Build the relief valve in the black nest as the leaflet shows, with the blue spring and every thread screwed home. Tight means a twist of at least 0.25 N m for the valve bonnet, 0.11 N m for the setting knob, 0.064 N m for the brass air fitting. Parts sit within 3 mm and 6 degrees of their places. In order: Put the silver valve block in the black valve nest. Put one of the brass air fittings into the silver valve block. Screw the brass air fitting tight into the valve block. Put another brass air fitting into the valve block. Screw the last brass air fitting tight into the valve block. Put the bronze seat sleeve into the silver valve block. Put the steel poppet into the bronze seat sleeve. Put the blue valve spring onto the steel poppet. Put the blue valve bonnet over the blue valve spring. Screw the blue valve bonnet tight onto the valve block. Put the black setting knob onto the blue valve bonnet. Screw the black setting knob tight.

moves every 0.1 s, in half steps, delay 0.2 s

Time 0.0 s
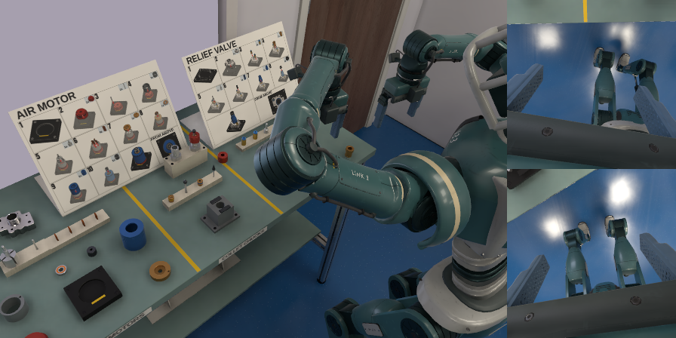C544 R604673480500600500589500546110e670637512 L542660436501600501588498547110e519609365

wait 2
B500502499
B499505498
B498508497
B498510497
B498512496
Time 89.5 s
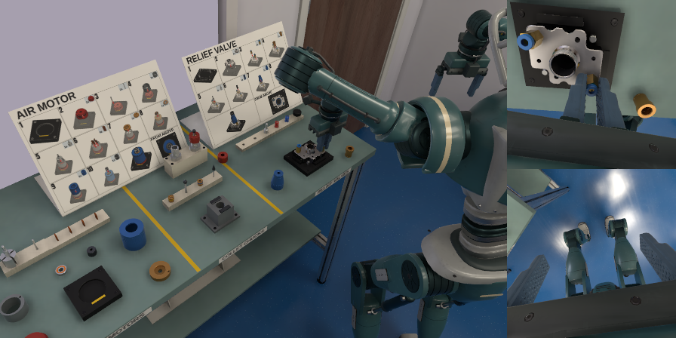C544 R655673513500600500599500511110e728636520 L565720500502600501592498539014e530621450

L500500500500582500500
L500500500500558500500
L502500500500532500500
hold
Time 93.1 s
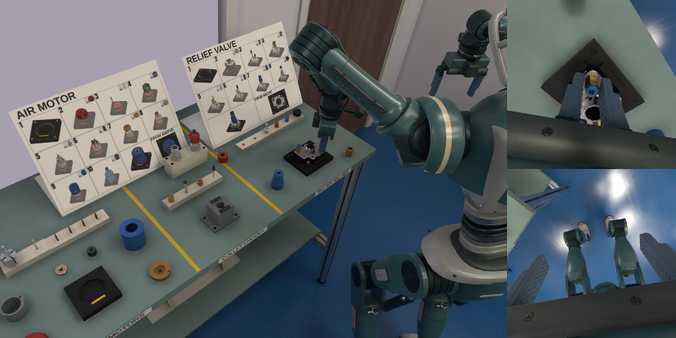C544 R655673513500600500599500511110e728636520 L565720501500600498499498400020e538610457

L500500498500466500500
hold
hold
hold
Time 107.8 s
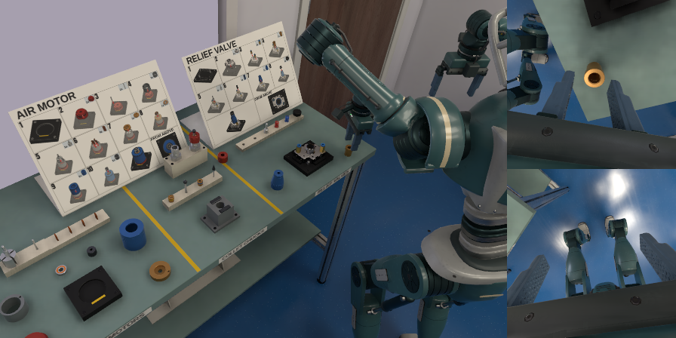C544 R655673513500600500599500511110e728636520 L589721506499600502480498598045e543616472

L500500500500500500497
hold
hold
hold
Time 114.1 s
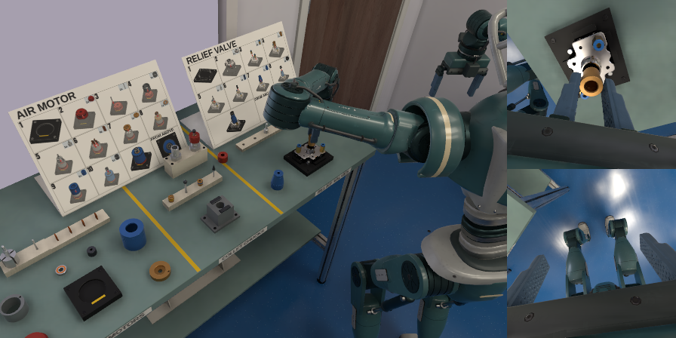C544 R655673513500600500599500511110e728637520 L556710499500600502487498599027e524633435

hold
L500504500
L500508500
L500508500
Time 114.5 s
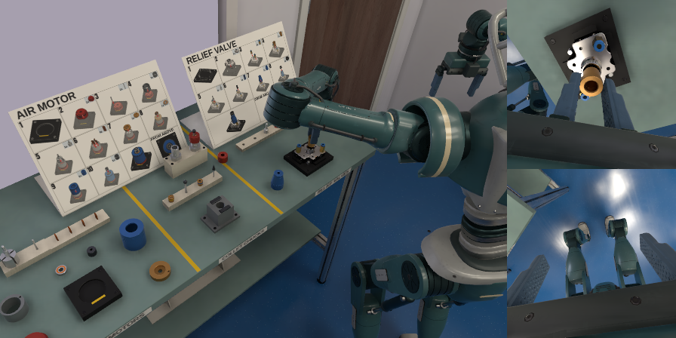C544 R655673513500600500599500511110e728637520 L556710499500600502487498599027e524633434

L500506502
L500506502
L500506500
L500506500
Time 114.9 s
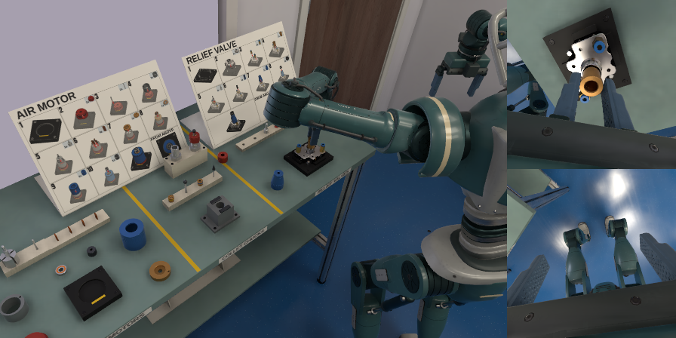C544 R655673513500600500599500511110e728637520 L556712499500600502487498599027e524633435

L500508500
hold
hold
hold
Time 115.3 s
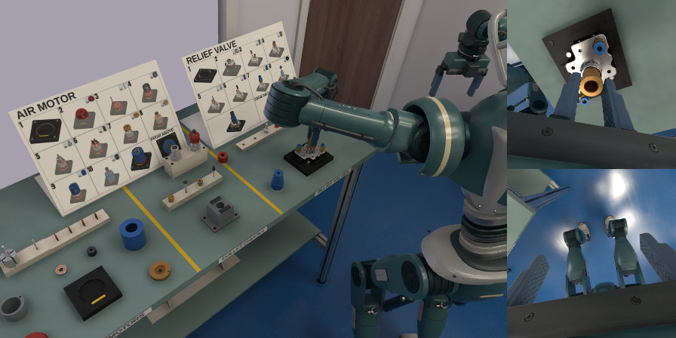C544 R655673513500600500599500511110e728637520 L556713499500600502487498599027e524633435

L500502500
L500506500
L500508500
L500510500
L500512500
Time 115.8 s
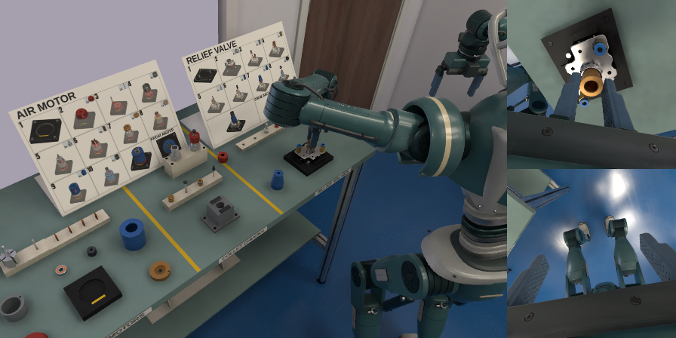C544 R655673513500600500599500511110e728637520 L556714499500600502487498599027e524633436

L500512500
L500508502
L500506502
L500506502
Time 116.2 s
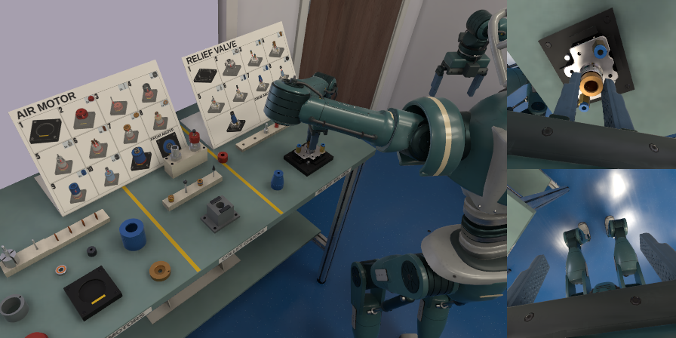C544 R655673513500600500599500511110e728637520 L556717499500600502487498599027e525633437

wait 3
L502504500
L500506500
L500508500
hold
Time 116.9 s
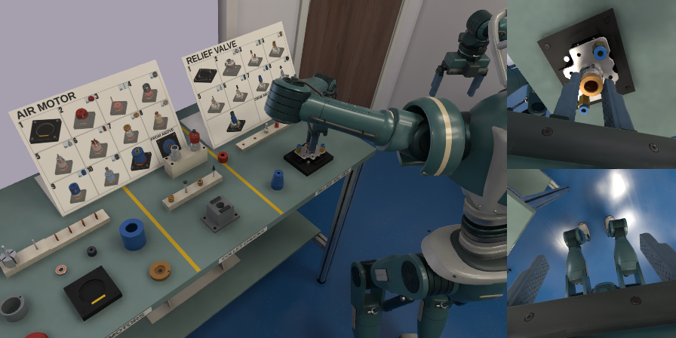C544 R655673513500600500599500511110e728637520 L556717499499600502487498599027e525632438

L500510500
hold
hold
L500504500500500500490
L500502500500500500514
L500500500500500500508
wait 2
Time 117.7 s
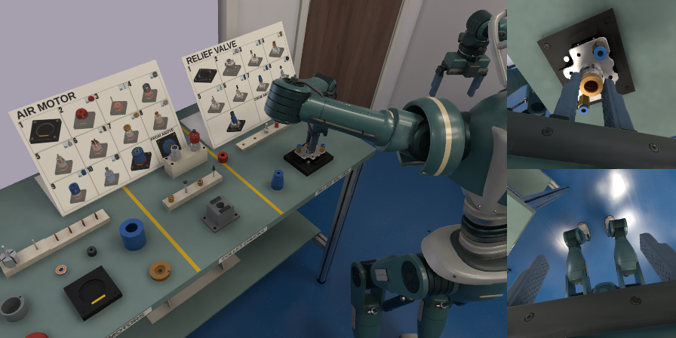C544 R655673513500600500599500511110e728637520 L556717499499600502487498599030e525633438

hold
hold
L502486500
L499474504500500500503
L490468514
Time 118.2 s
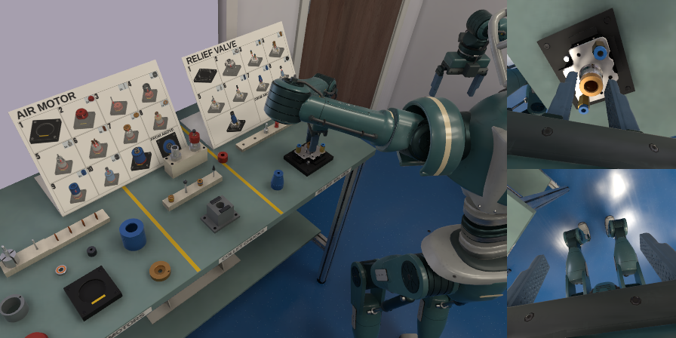C544 R655673513500600500599500511110e728637520 L556717499499600502487498599035e525632437

L480470524500500500496
L470480530
L463492532500500500495
L461500534
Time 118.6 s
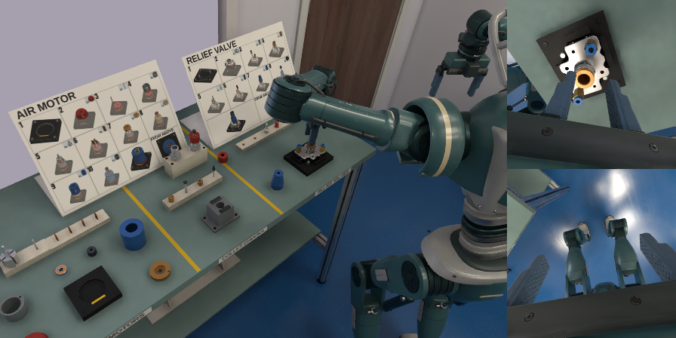C544 R655673513500600500599500511110e728637520 L553711503499600502487498599031e525630438

L459502533
L459502533
L459502533500500500497
L457504533
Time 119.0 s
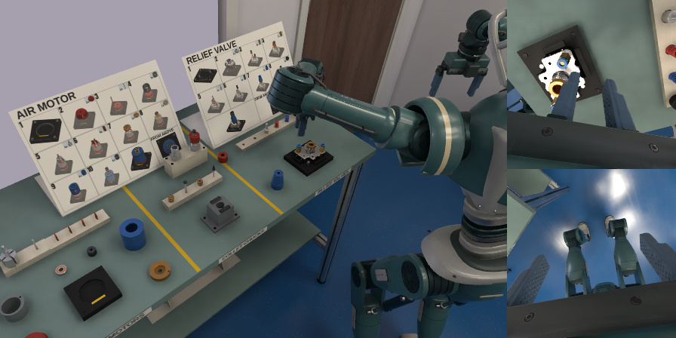C544 R655673513500600500599500511110e728637520 L544711510500600502487498599029e527627443

L457502533
L460502531
L460502531500500500496
L459504533
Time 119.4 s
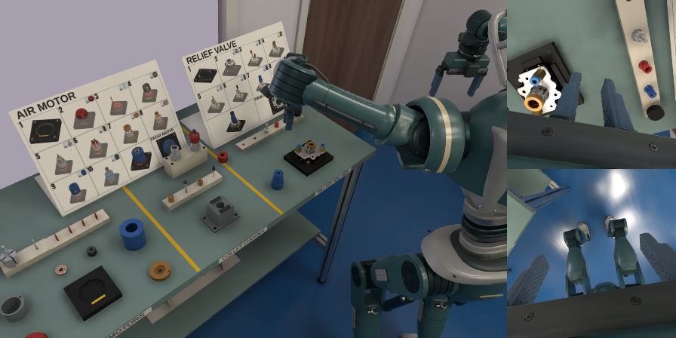C544 R655673513500600500599500511110e728637520 L535711517500600501487499599026e528626449

L459504533
L462512530
L467522527
L476524521
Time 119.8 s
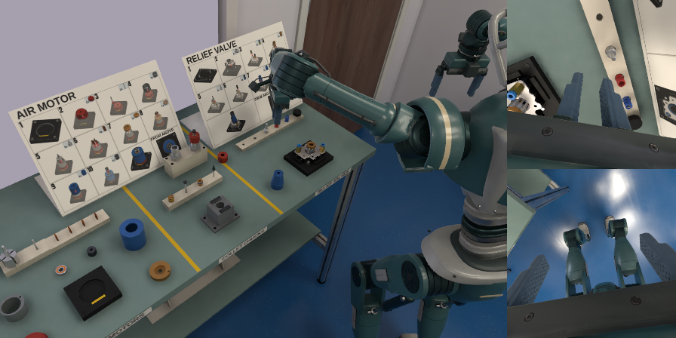C544 R655673513500600500599500511110e728637520 L527712524500600501487499599022e530627456

L484516515501500502503
L492508506
L498502501500500500495
hold
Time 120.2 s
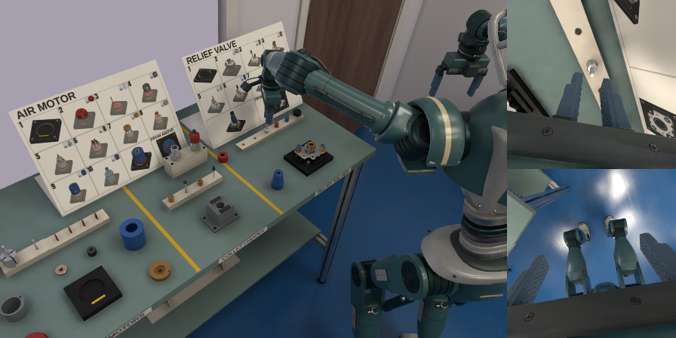C544 R655673513500600500599500511110e728637520 L522716528499600501487498599025e531629461

hold
hold
hold
L499508498
L497514495500500500497
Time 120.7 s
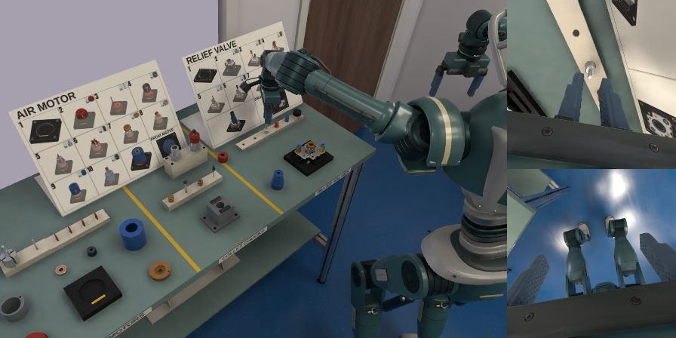C544 R655673513500600500599500511110e728637520 L522716528500600501487499599020e531629461

L499520496
L500522498
L500520500e504498509
L500514500
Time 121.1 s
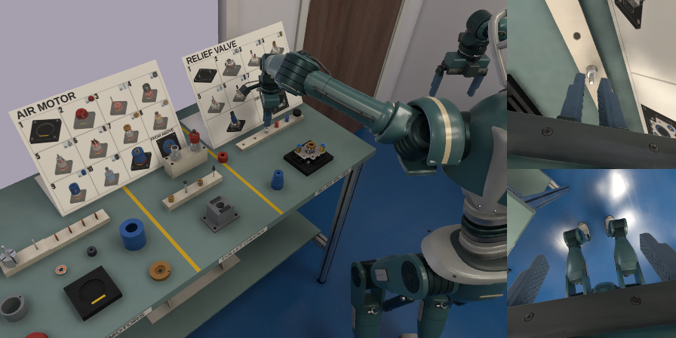C544 R655673513500600500599500511110e728637520 L522720527500600501487499599017e531630461

hold
hold
L500500500
hold
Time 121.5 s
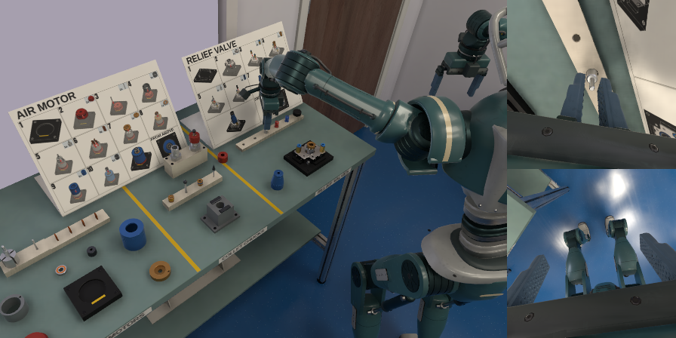C544 R655673513500600500599500511110e728636520 L522722527500600501487499599017e532630463

L500500500500500500495
hold
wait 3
L500500500500500500497
hold
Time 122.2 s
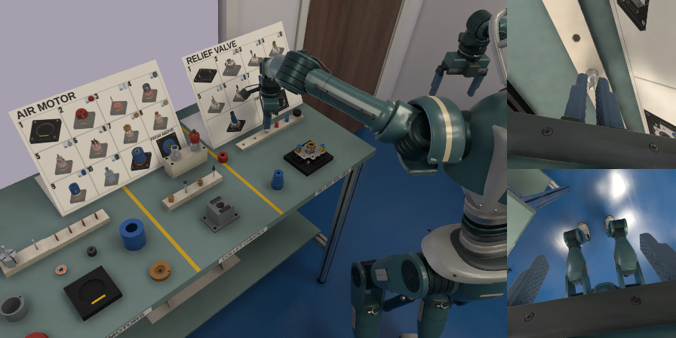C544 R655673513500600500599500511110e728636520 L522722527500600501487499599012e532630462

L500500500500500500497
hold
hold
hold
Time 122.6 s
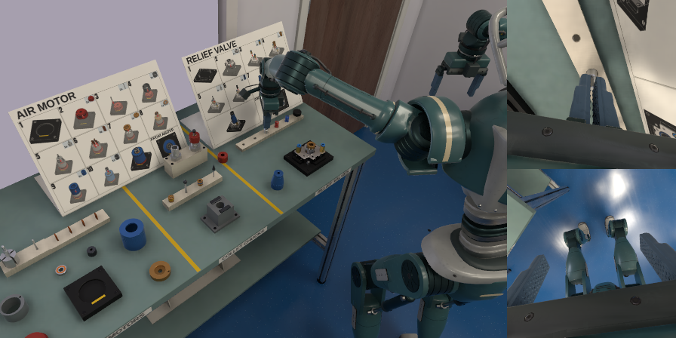C544 R655673513500600500599500511110e728636520 L522722527500600501487499599005e532630462

hold
L500488500
L500476498
L505466495
L510460492
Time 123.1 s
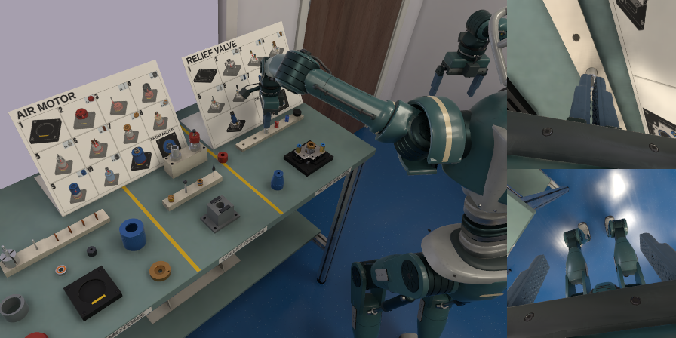C544 R655673513500600500599500511110e728636520 L522720527500600501487499599005e532629462

L515458489
L520460486
L525468481500500500500
L530476476
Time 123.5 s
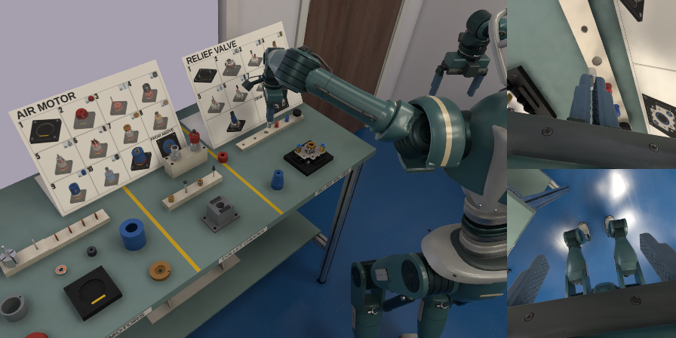C544 R655673513500600500599500511110e728636520 L525711525500600502487498599005e531625457

L533484475
L537488474
L538490472
L538492472
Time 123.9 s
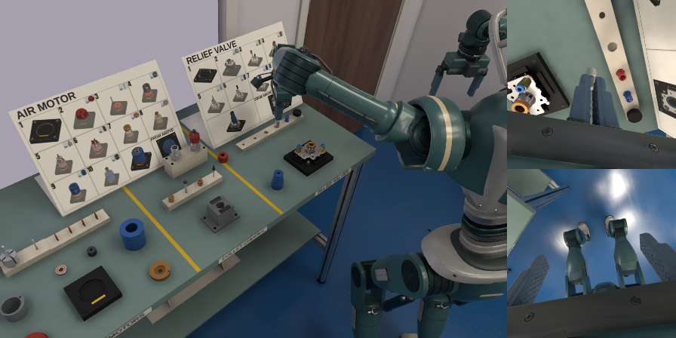C544 R655673513500600500599500511110e728636520 L531707520499600502487498599005e530623452

L538492472
L538490472
L538490472
L538490472
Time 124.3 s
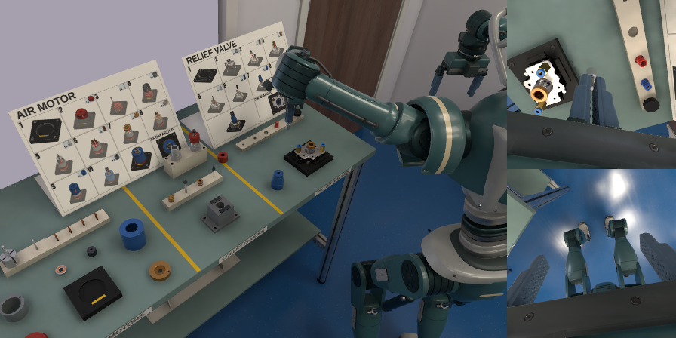C544 R655673513500600500599500511110e728636520 L540705513499600502487498599005e528622445

L538490472
L536492472e500494482
L536494472
L536494470
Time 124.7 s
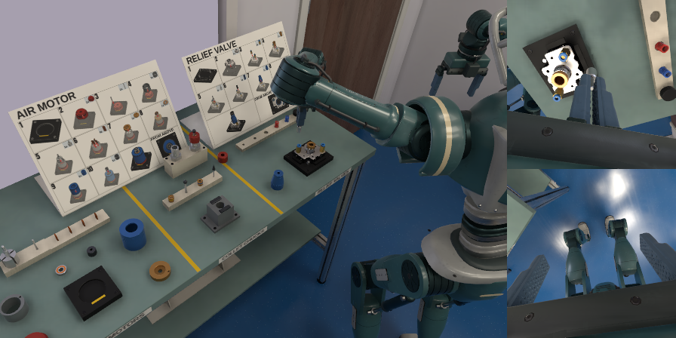C544 R655673513500600500599500511110e728636520 L548703507499600502487498599005e528622440

L533498465
L527502465
L518510478
L506514491
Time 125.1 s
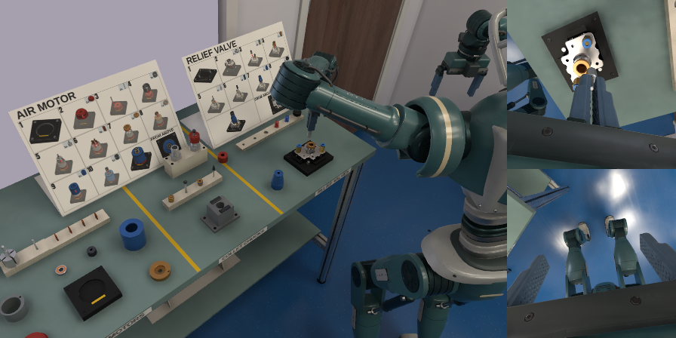C544 R655673513500600500599500511110e728636520 L555703500499600502487498599005e527623435

L500510498
hold
hold
L500504498
